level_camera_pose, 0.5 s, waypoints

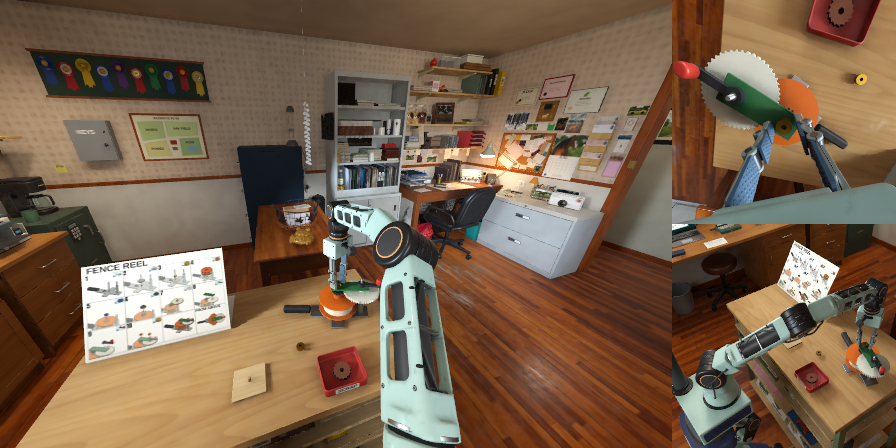R 8 527 698, 0 100 0, -68 0 -74, 38. Camera 683, 0 39 92, 100 0 0
R502632424500600500432500426038

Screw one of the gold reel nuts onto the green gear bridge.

R502632425500600500528500404038
